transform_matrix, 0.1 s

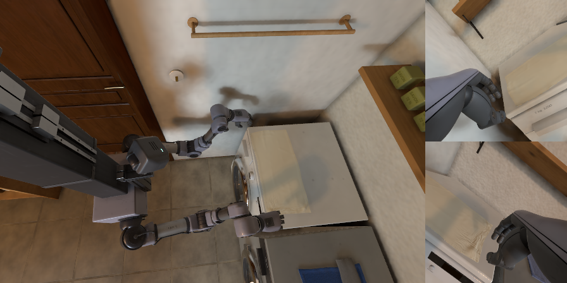R 673 -249 941, 34 1 -94, 94 0 34, 28, tips 15 25 124, 22 68 125, 5 69 125, -13 69 122, -33 69 110. L 673 253 942, 35 0 -94, -94 0 -35, 28, tips 15 -25 124, 22 -68 125, 5 -68 125, -13 -69 122, -33 -69 109. Base. Camera 350 -241 1896, 11 40 -91, 98 -18 4
right matrix: -0.001 0.939 0.343 0.673 1.000 -0.002 0.009 -0.249 0.009 0.343 -0.939 0.941; gripper: 0.028; thumb: 0.015 0.025 0.124; index: 0.022 0.068 0.125; middle: 0.005 0.069 0.125; ring: -0.013 0.069 0.122; little: -0.033 0.069 0.110
left matrix: 0.000 -0.939 0.345 0.673 -1.000 0.001 0.001 0.253 -0.001 -0.345 -0.939 0.942; gripper: 0.028; thumb: 0.015 -0.025 0.124; index: 0.022 -0.068 0.125; middle: 0.005 -0.068 0.125; ring: -0.013 -0.069 0.122; little: -0.033 -0.069 0.109
base: 0.000 0.000 0.000

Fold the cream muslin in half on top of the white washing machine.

right matrix: -0.001 0.940 0.342 0.673 1.000 -0.002 0.006 -0.250 0.007 0.342 -0.940 0.941; ring: -0.012 0.069 0.122
left matrix: -0.001 -0.938 0.346 0.672 -1.000 0.000 -0.001 0.251 0.001 -0.346 -0.938 0.941; ring: -0.012 -0.068 0.122
base: 0.011 0.034 -0.041
